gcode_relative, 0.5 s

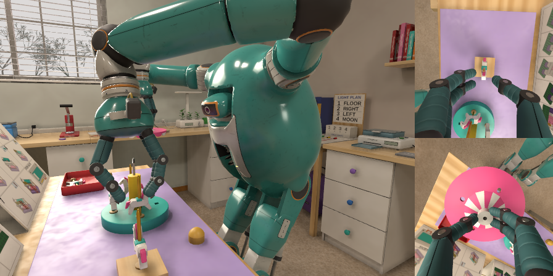R 367 -165 218, 0 0 -100, -64 77 0, 18, tips 0 -18 146, 12 17 146, -12 18 146. L 481 343 156, -4 26 -97, 100 1 -4, 28, tips 0 23 145, 12 -22 147, -12 -22 147. Base. Camera 537 723 298, -43 -89 -16, -90 44 0

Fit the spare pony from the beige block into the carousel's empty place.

T1 G91 G1 X0.0 Y0.0 Z0.0 A0.0 B0.0 C0.0 S2.6
T2 G91 G1 X-0.3 Y-0.4 Z-40.8 A0.0 B0.0 C0.0 S27.8
